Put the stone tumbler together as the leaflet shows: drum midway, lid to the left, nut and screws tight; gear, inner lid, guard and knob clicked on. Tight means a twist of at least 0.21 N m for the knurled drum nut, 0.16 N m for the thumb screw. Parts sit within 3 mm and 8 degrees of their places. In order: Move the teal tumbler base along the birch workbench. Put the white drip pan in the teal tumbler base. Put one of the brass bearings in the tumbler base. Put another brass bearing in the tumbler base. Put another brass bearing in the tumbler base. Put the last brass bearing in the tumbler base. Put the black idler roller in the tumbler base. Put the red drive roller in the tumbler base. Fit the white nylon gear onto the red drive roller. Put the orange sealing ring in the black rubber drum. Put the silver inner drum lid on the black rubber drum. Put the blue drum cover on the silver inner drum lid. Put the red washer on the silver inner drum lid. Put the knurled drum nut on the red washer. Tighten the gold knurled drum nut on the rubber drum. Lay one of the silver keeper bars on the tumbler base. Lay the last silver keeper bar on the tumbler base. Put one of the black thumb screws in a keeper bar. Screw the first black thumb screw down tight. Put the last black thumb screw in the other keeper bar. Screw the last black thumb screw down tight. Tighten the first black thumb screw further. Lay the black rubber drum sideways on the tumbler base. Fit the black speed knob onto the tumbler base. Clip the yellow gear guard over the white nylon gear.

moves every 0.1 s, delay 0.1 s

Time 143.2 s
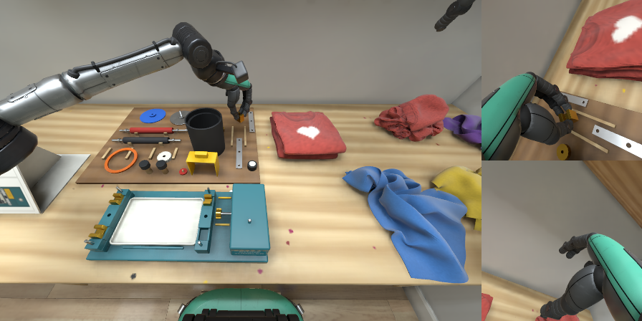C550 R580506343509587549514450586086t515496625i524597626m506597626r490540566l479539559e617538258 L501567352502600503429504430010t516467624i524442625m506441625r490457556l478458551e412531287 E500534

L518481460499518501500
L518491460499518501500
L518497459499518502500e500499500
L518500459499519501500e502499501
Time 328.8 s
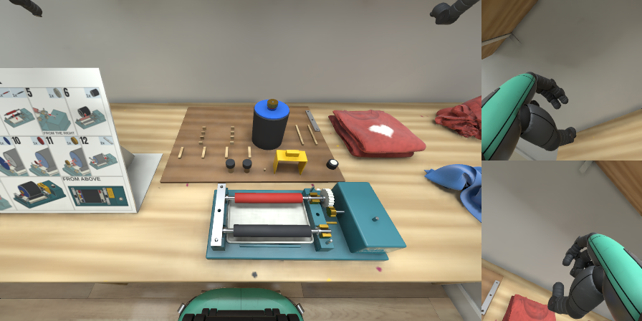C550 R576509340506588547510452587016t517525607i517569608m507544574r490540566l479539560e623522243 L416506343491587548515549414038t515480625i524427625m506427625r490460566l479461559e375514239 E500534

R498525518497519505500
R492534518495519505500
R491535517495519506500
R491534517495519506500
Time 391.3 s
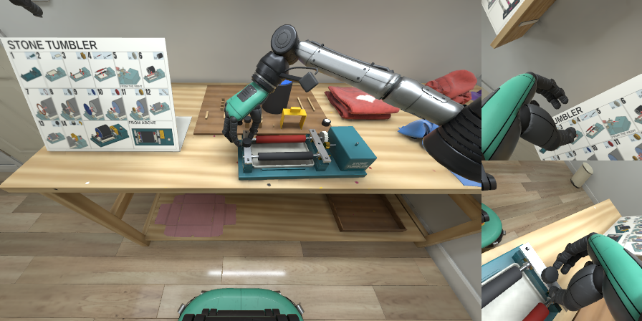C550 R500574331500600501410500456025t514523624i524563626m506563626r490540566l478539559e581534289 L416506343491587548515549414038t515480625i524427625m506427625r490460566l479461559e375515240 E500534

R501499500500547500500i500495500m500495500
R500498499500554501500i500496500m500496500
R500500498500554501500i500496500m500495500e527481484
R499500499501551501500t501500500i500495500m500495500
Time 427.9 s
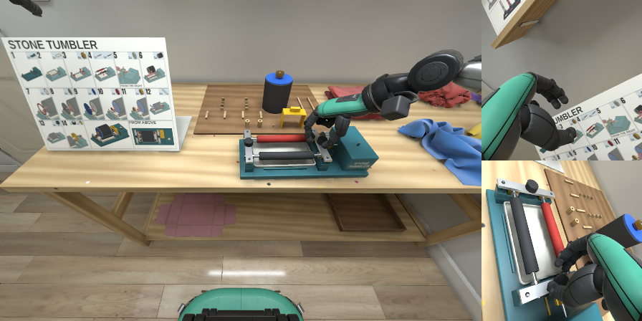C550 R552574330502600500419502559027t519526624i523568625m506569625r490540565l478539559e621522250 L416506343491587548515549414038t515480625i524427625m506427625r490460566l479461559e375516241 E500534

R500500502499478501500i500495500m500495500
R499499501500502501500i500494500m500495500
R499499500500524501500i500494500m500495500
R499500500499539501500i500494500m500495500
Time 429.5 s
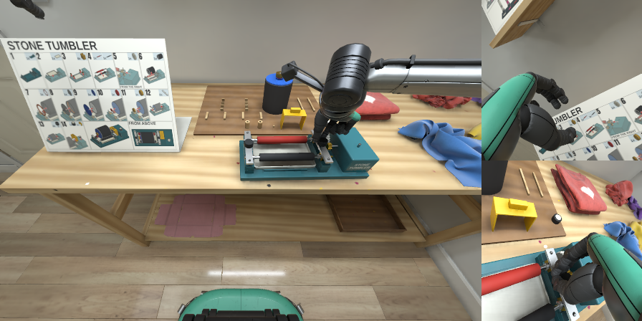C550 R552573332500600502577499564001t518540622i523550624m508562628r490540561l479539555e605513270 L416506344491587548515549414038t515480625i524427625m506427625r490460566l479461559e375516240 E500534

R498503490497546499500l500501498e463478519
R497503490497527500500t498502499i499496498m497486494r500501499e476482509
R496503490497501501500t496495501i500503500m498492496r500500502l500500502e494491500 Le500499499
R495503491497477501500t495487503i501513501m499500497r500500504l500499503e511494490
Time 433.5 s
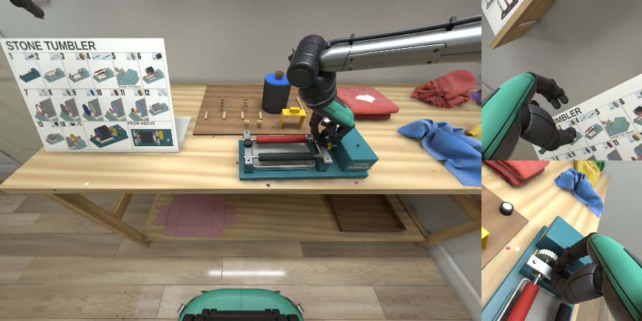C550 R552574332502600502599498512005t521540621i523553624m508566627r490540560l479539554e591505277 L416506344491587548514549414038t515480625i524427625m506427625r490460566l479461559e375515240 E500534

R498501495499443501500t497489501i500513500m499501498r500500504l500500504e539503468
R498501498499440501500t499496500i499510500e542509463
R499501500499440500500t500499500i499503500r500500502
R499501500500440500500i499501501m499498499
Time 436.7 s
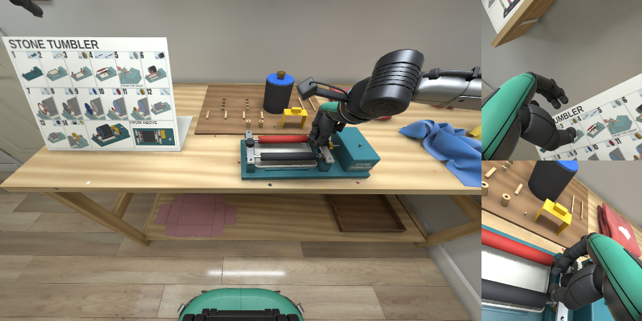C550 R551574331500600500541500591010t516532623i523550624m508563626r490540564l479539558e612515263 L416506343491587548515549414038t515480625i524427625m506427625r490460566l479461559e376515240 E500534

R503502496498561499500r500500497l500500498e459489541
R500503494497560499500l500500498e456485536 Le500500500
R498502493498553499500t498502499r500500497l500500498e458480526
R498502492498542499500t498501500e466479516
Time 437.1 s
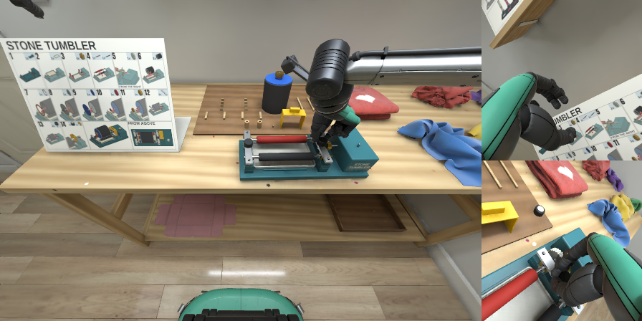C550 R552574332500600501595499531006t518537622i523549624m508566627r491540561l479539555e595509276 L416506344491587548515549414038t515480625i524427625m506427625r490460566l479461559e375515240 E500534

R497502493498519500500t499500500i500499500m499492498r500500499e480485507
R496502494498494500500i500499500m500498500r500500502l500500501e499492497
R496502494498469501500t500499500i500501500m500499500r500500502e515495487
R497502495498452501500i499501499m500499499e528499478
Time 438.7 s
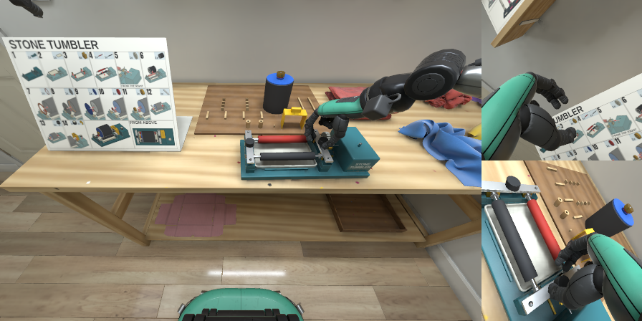C550 R552574330502600499427502568025t519528624i523568625m506568624r490540563l479539557e621521249 L416506343491587548515549414038t515480625i524427625m506427625r490460566l479461559e375515241 E500534

R501499504500459502500t496510498i500499500m500498500r500500497
R499499504501472501500t494508498i500499500l500500498
R499499504501497501500t493510497i500497499m500497499r500500497l500500498
R500499504501520501500t492511497i500497499m500497499l500500498
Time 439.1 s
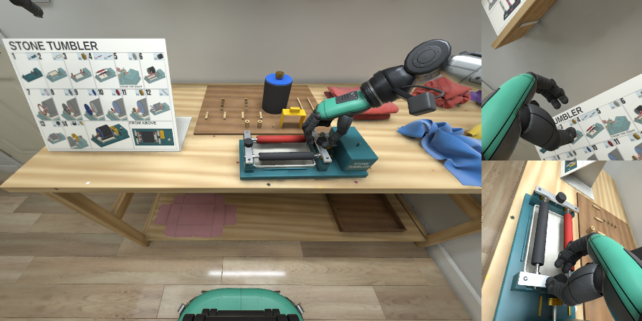C550 R552574330501600499404501528018t525532623i523566624m506565624r490540560l479539555e619523254 L416506344491587548515549414038t515480625i524427625m506427625r490460566l479461559e375516241 E500534

R500499504500536501500r500501497l500501498
R499499504500543500500i500499500l500501498
R499500503500547500500i500499500m500499500
R499500503501548500500r499501499l500501499
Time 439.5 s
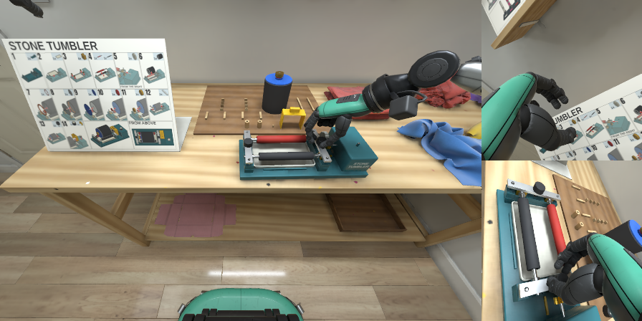C550 R552574330501600499429502571014t522535623i523564623m506563623r490541557l479540552e622523248 L416506344491587548515549414038t515480625i524427625m506427625r490460566l479461559e375516241 E500534

R500500503501549500500t495509497i500498500m500499500
R500500503501551500500r500502499l500501499
R501500502500553500500t497508498m500498500
R501500501500556499500m500496499
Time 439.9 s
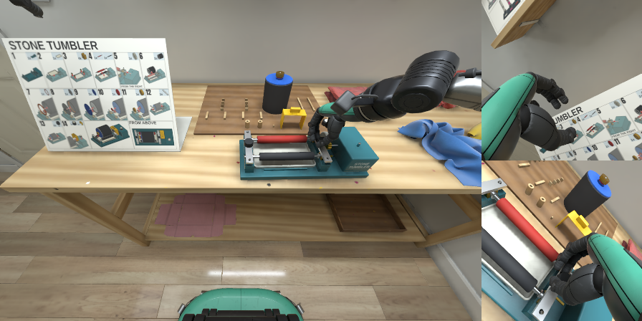C550 R551574330500600500491500600011t519537622i523562623m506564624r490542556l478541551e620521252 L416506344491587548515549414038t515480625i524427625m506427625r490460566l479461559e375516241 E500534

R501500501500559499500i500499500e471483543
R501500500500560499500t498506498m500493498e464480545
R501500499499560499500m499491497e458482544
R501501497498560499500t499505499i500499500e458487539
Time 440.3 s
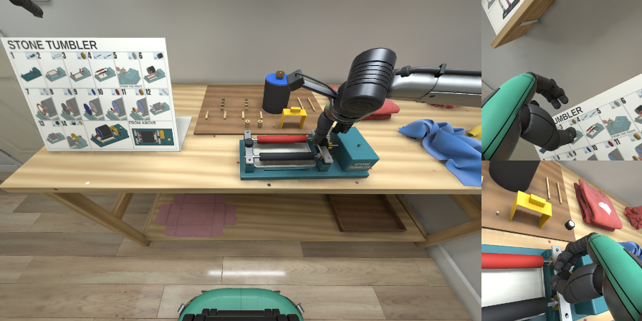C550 R552574331500600501566499575010t519539622i523561623m507567625r490543556l478542551e606514269 L416506344491587548515549414038t515480625i524427625m506427625r490460566l479461559e375516240 E500534

R500501496498558500500t499504499e457482532 Le500501500
R499500495499549500500e462478521
R498500495499534500500t497501500m500492498e472481512
R497500494499508500500t498500500m500497499e488486502
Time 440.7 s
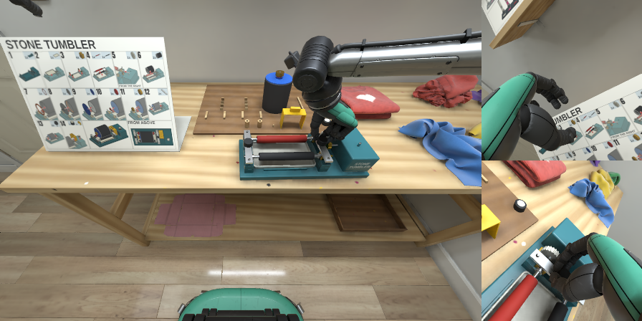C550 R552574331501600501599499511008t523542622i523561624m506568625r490543556l478542551e592507278 L416506344491587548514549414038t515480625i524427625m506427625r490460566l479461559e375516240 E500534

R496500494498484500500t498499500i500500499m500500499
R497500495498462501500t498498500i500501500m500501500
R498501496499448501500t497496501i500501500e534499473
R499500497499441501500t498496501i499501500m500501500e541503465
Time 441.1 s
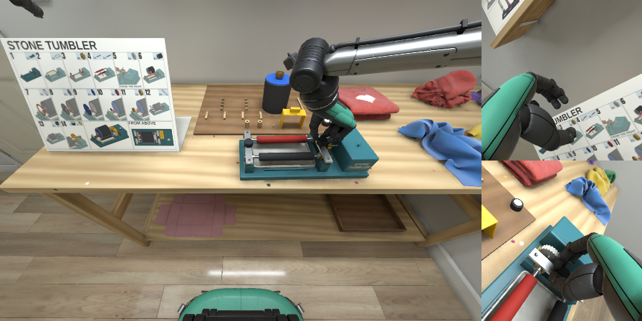C550 R552574331501600500592499538012t523540622i524563624m506571625r490543556l478542551e599505272 L416506344491587548515549414038t515480625i524427625m506427625r490460566l479461559e375516240 E500534

R498500498499439501500t498496501i499502500m500502500
R499501499499439501500t499496500e544520457
R499500499500439501500t500498500i500502500
R498500499501442501500m500498499e530522461
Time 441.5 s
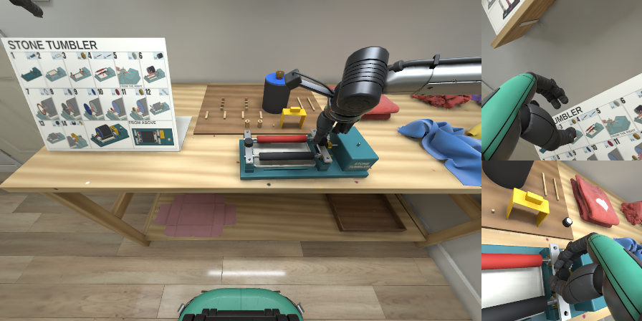C550 R552574331501600499544501590018t521536623i523565624m506574626r490543556l478542551e611509261 L416506343491587548515549414038t515480625i524427625m506427625r490460566l479461559e375516240 E500534

R496500499501444502500t498501499i501501500
R493499500501447502500m503498499
R491499500501449502500t492502499
R492500501501451501500t492504499i500499500
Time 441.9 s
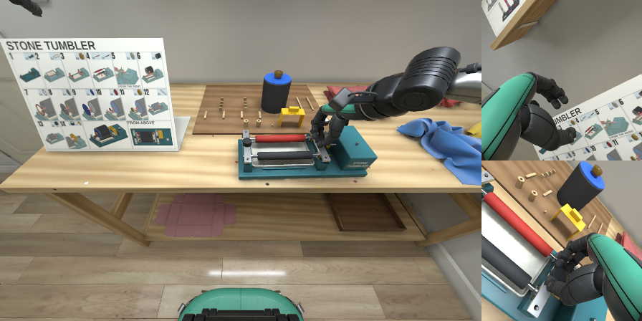C550 R552574330501600499462501593021t523533623i523566624m504571624r490543556l478542551e620518248 L416505343491587548514549414038t515480625i524427625m506427625r490460566l479461559e374516241 E500534

R499499502500452501500t496505499i500498500m502501501e499512507 Le500499500
R502499502500452502500t494501500i500502501m501501501r500499502l500499502e496515515 Le500499500
R502499503500456502500t493495502i500500502m500496501r500497510l501497509
R502499504501463502500i500499501
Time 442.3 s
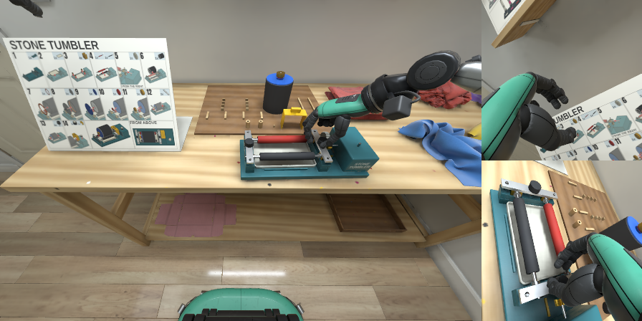C550 R552574330502600499417502556021t523533623i523566624m507572625r490543556l478541551e621522250 L416506344491587548515549414038t515480625i524427625m506427625r490460566l479461559e375516241 E500534

R501499504501482501500t492495501i500496500m500495500
R501501503500506501500i500495500m500494500
R500500502500527500500i500496500m500495500
R500500501500540501500i500496500m500494500
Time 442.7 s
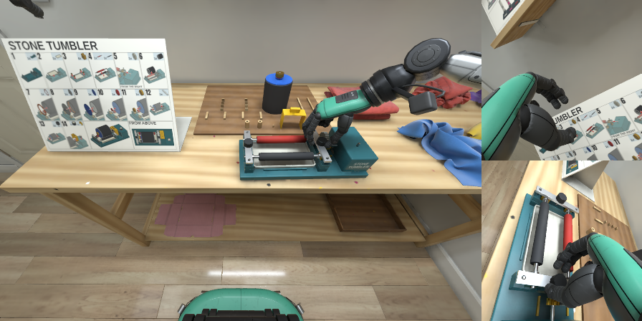C550 R552574330501600499407501538025t519524625i524562625m506565626r490540566l479539560e620523252 L416506344491587548515549414038t515480625i524427625m506427625r490460566l479461559e375516241 E500534

R499499501501546501500i500495500m500494500
R498499500501547500500i500495500m500494499
R499500500500548500500i500495500m500498499
R500501500500550500500i500495500m499497498
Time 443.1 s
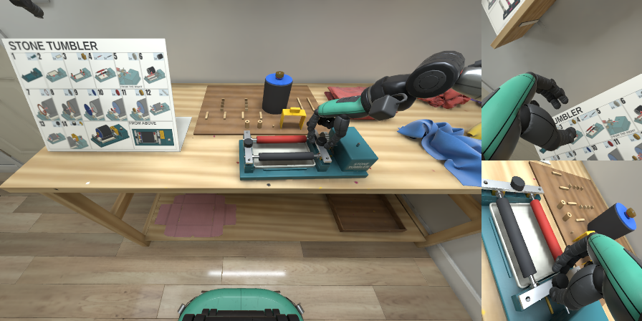C550 R552574331501600499440501580023t510522625i524557625m507563627r490540566l479539560e622523248 L416506344491587548515549414038t515480625i524427625m506427625r490460566l479461559e375516241 E500534

R502501501500553500500i500495500e491487519
R504502501500556499500t504506499i500499499m498492497
R506502501499559499500t502511498i499498498m497488496r500501498l500501498
R509502501499561499500t501515497i499496498m496485495r500500497l501500497e468483544
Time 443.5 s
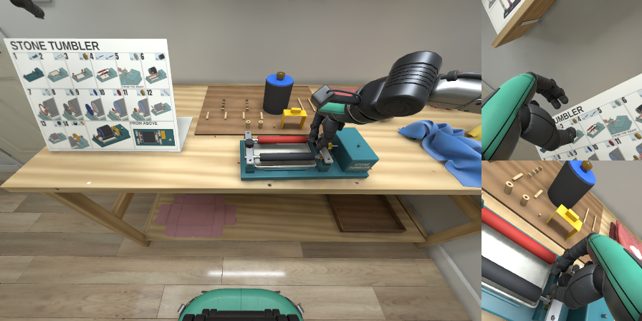C550 R550574331500600500507500600017t515527624i524552625m510567628r490540566l479539560e619519254 L416506344491587548515549414038t515480625i524427625m506427625r490460566l479461559e376516241 E500534

R510502500499562498500t501512497r500500497l501500497e463483544
R506503496498562499500i499497499r500500497l501500497e459487542
R501503494498561499500t499504498m499488495r500500497e457489538
R499503493497550499500r500500497l500500498e462485526 Le500500500
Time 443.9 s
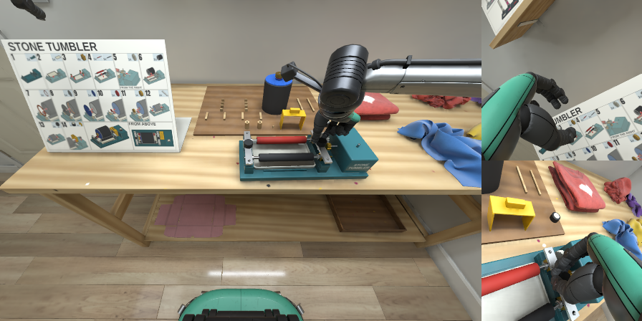C550 R552574332499600502579499562003t518539622i523550624m507564627r490540562l479539556e604513270 L416507344491587548514549414038t515480625i524427625m506427625r490460566l479461559e375516240 E500534

R498502492497528499500r500500497l500500498e476488514
Rl500501498
hold
Rr499501498l500501498
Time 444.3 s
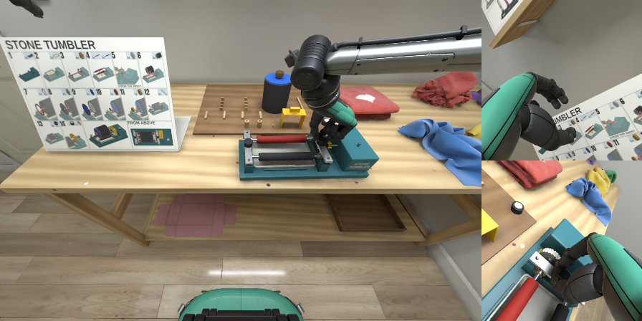C550 R552573332501600501598498521003t519540621i523551624m508566627r491540559l479539553e594508277 L416506343491587548514549414038t515480625i524427625m506427625r490460566l479461559e375516240 E500534

R497502492498501501500
R497502492498511501500e491495504
R496502492498519501500r500501499l500501500e485488505
R495502492498507500500t497499500i500501500m498489496r500501501l500500501e490487501
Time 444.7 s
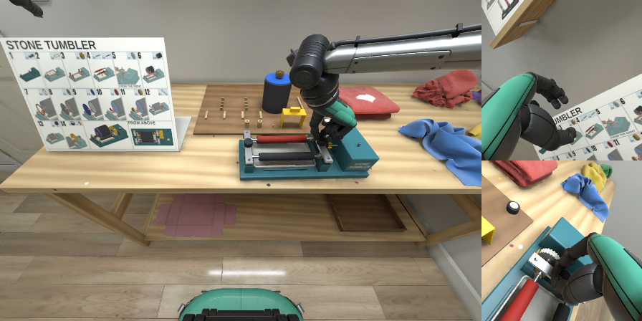C550 R552574332501600501599498512004t519540621i523551624m508566627r490541557l479541551e593508277 L416506344491587548514549414038t515480625i524427625m506427625r490460566l479461559e375516240 E500534

R495502491498486501500t496491502i501510501m498497497r500499504l500499503e504493494
R496502492498464501500t496485503i502515501m499502498r500499508l501498507e521498484
R497502493498449501500t496486503i501516501m499501499r500499506e532500475
R498501496498441501500i500513500m498500499r500500504e540505467
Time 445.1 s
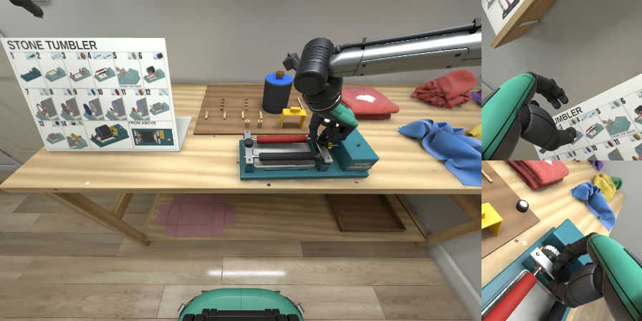C550 R552574331501600500589499546026t516527624i524564625m507571626r490540564l479539558e598504273 L416506343491587548515549414038t515480625i524427625m506427625r490460566l479461559e375516241 E500534

R498501498499440501500t499497500i499510500m498499499r500500502l500500502e542510462
R499501500500440501500i499503500m499498499r500500502
R499501499500440501500m500498499
R498501499500442501500i501498501m501496499e530524462
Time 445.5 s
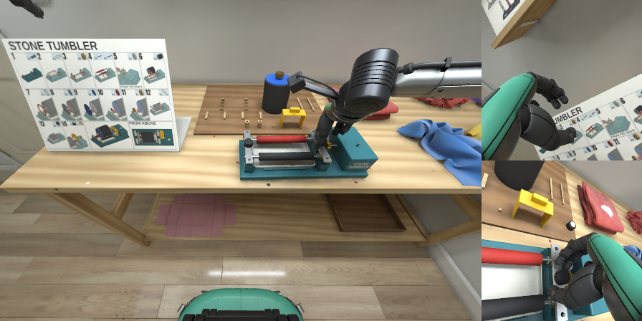C550 R552574331501600499526500597033t515524624i523573625m504572626r490540566l479539560e614511257 L416506344491587548514549414038t515480625i524427625m506427625r490460566l479461559e375516241 E500534

R495501499500445501500
R493500500501459501500t500501500i501500500m503499499
R490500500500478502500t500508499i500497499m503498499r500500498l500500499
Rt501500501i500498500m501501501r500501500l501500500
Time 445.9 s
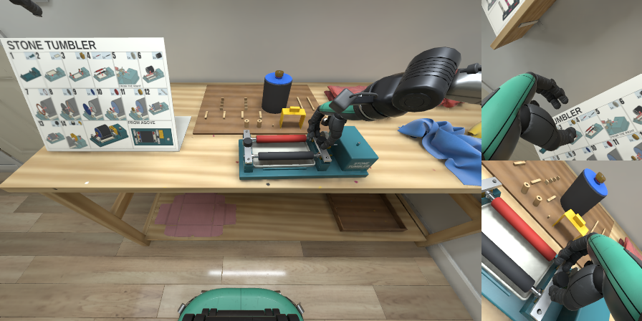C550 R552574330501600500472500596030t515525624i524572625m506569625r490540566l479539560e620516248 L416506343491587548514549414038t515480625i524427625m506427625r490460566l479461559e375516241 E500534

R501500500500499501500r500500501l501500500
Rr500500501
Rt499497500
hold
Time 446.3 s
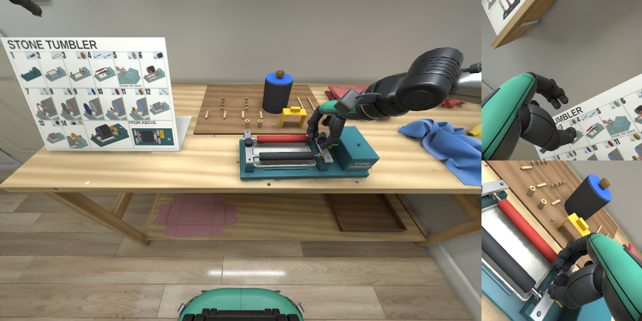C550 R552574331501600500470500595029t516525625i524569626m506569626r490540566l479539559e621517248 L416506343491587548514549414038t515480625i524427625m506427625r490460566l479461559e375516241 E500534

R501501500
R507502501499500500500
R510503501t500505500i500495500m500495500
R508503501i500494500m500494500
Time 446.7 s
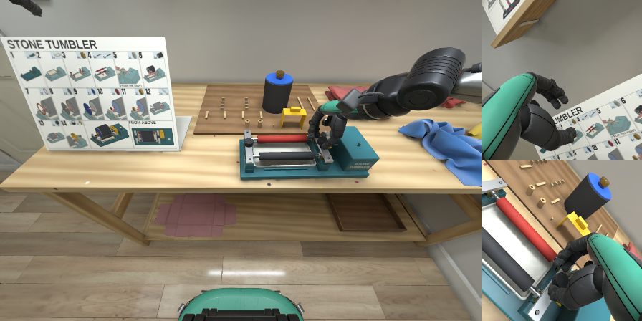C550 R553574331501600500470501595030t516524625i524569626m506569625r490540566l479539559e621517248 L416506343491587548515549414038t515480625i524427625m506427625r490460566l479461559e375516241 E500534

R503502500500507500500t499502500i500494500m500495500
R501503500499523500500t498499500i500494500m500494500
R500503501499538500500i500494500m500495500
R501503501500545499500i499493500m500497500
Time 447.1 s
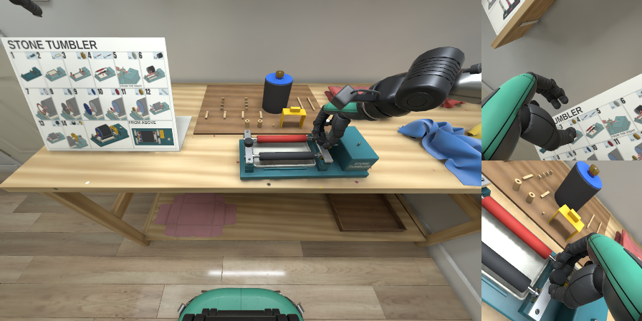C550 R554574331500600499497501600021t515525625i525561626m506561626r490540566l479539559e620516250 L416506343491587548515549414038t515480625i524427625m506427625r490460566l479461559e375516241 E500534

R502503500500547499500i499493500m500500499e478482531
R504503499499547499500i499493499
R505503499499541499500t500506499i498497499m500496499
R506503498499524498500t501516496i497494497m499491497r500500498l500501498
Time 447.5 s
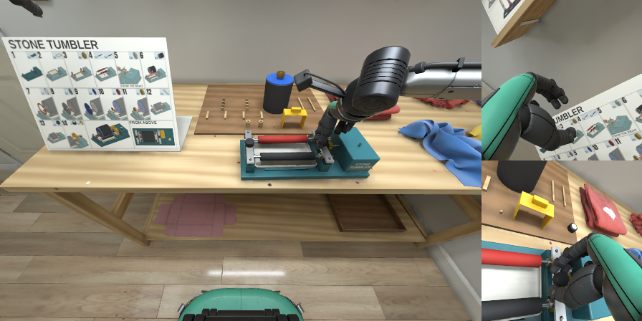C550 R553574331499600500549500587019t515525625i526554626m507563626r490540566l479539559e614510259 L416506343491587548515549414038t515480625i524427625m506427625r490460566l479461559e376516240 E500534

R504503498499509499500t502523493i497492496m499488496r500500497l500500497
Rt501525492i497489495m499487495r500500497
Rr500500497l500500497
R503502497499502499500t499524492r500500497e498497501
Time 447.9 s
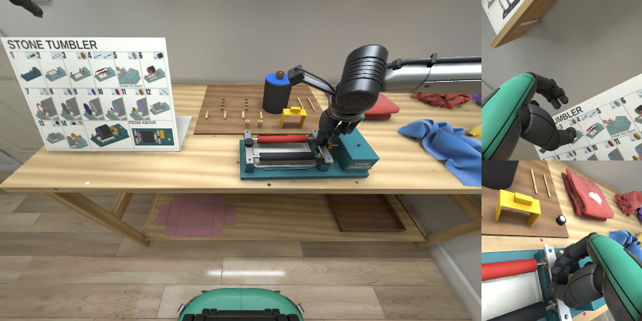C550 R554574332500600500560500580013t517529624i524553625m506560625r490540563l479539557e609509264 L416506343491587548515549414038t515480625i524427625m506427625r490460566l479461559e375516240 E500534

R504502497499518500500r500500497l501501498e487493511
R504503498499539500500t498523492r500500497l501501498e474491524
R504503498499553499500e465495532
R503502497499555499500r500501497l500500498e465498530
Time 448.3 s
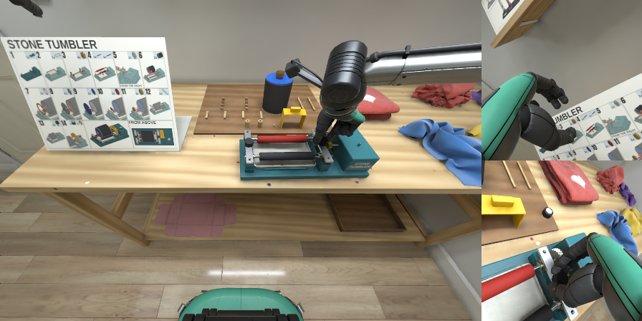C550 R554574332500600500589500546013t517529624i524553625m506561625r490540559l479540553e601506271 L416506343491587548515549414038t515480625i524427625m506427625r490460566l479461559e375516240 E500534

R502502497499539499500
R501502497499518499500
R501502496499505500500t499523492i498492496m499487494r499501499l500501499
hold
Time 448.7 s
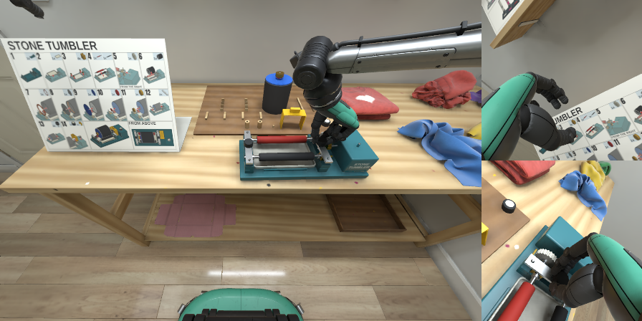C550 R554574332501600500599499513013t516529624i524552624m506561625r490541557l479540552e594506277 L416506344491587548515549414038t515480625i524427625m506427625r490460566l479461559e375516240 E500534

hold
R500502497499496500500t498514496i498495498m500492497
R500502497499489500500t500502500i500499500m500499500
R500502497500472500500t500499500i500501500m500501500
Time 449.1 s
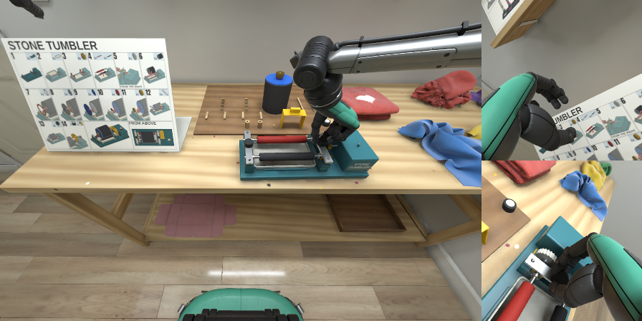C550 R554574332501600499599500516013t517529624i524553624m506561626r490542557l478541551e594506277 L416506344491587548515549414038t515480625i524427625m506427625r490460566l479461559e375516240 E500534

R501502497500455501500t499499500i500501500m500501500e530501475
R500502497500445501500t498499500i500502500m500502500
R500502497500443501500t498498500i500502500m500503500
R500502498500443500500t497495499i500511500m500507500r500500502l500499502e537517461
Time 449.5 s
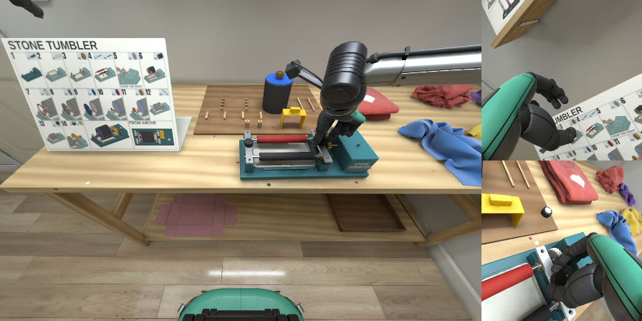C550 R555574331500600499564501577020t518525625i525557625m506563626r490542557l478541551e608509265 L416506344491587548515549414038t515480625i524427625m506427625r490460566l479461559e375516241 E500534

R499503499500443500500t497495499i500515500l501497503
R499502499500442501500t496496499i499515500m501504500r500499506l500499505
R501502499500443501500i499513500r500499504l500499503e524522464
R501501499501446502500t488498500i499509501m501502500l501499503
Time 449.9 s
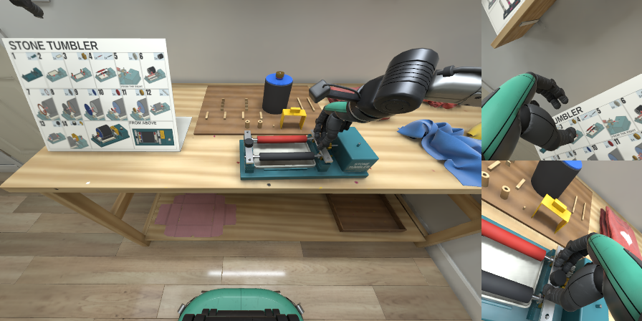C550 R555574331501600498501502600031t527522624i523569624m504568625r490541561l478539556e618515253 L416506344491587548515549414038t515480625i524427625m506427625r490460566l479461559e375516241 E500534

R499501500501449502500t488500500m502501500r500500504l501500504
R496501500501451502500t499511499i500496501m502497499r500500502l501501502
R498501501501452501500t503520496i500490499m500493498r500501499l500501499
R500500501501457501500t503523494i500487498m500492497r500500497l501500497e497511512 Le500500500
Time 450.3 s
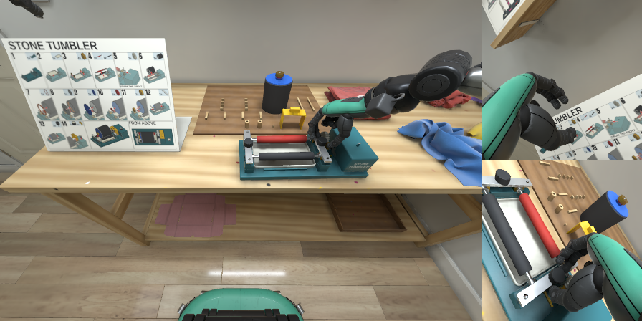C550 R555575331501600499431502572023t515528623i523570625m506564623r490541564l479539558e622521247 L416506344491587548515549414038t515480625i524427625m506427625r490460566l479461559e375516241 E500534

R500499501501474501500t500496501i501500500m500506502r500499500l501500500
R499499501500490501500t499493502m500509503r500499503l500500502
Rt498491502i501504502m500509503r500500502l500500502
Rt499497501i500498501m500498502r500500502l500500502
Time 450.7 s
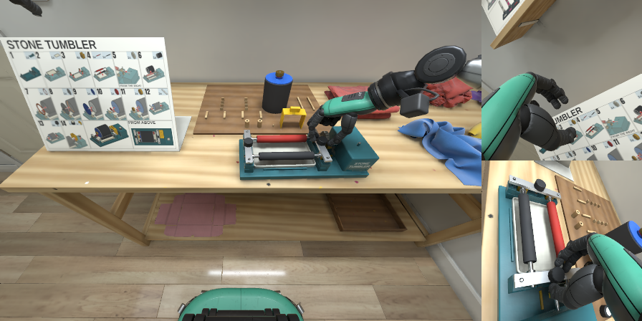C550 R554574331500600499416501554028t516525624i524569625m506567624r490540565l479539559e621523249 L416506343491587548514549414038t515480625i524427625m506427625r490460566l479461559e375516240 E500534

Rt500501500i500496500m500497501l500500501
Ri500493500m500495500r500500501
Ri500494500m500494500
Ri500494500
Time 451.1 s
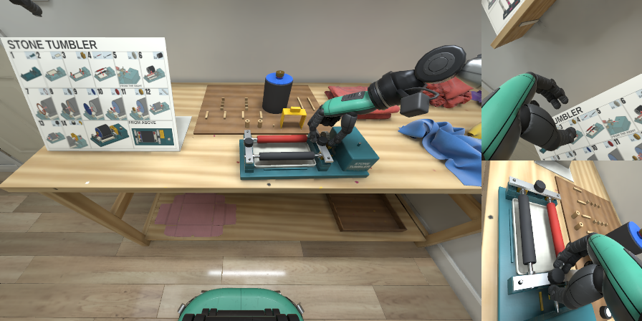C550 R554574331500600499416500554025t515525625i524564626m506564625r490540566l479539560e621523249 L416506343491587548515549414038t515480625i524427625m506427625r490460566l479461559e375516240 E500534

Rt500501500i500498500m501500500
Rt500508498i499496498m500498498r500500499l500500499
Rt501516496i498492497m500494497r500500497l501500497
Rt502523493i498488496m499490496
Ri498487496r500500497l501501497
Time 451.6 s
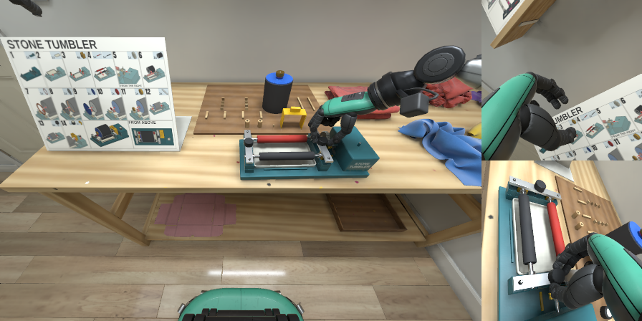C550 R554574331500600499416501554017t515529624i524562625m506560624r490540564l479539558e621523249 L416506343491587548515549414038t515480625i524427625m506427625r490460566l479461559e375516240 E500534

R500500500500505500500t502517495m500494498r500500497l501500497
R500501500500522500500t501514496i498489497m500496499r500500497l500500498
R500501500500538499500r500500497l500500498
R500501499500546500500t502517495i498488496m500495498r500501497l500500498
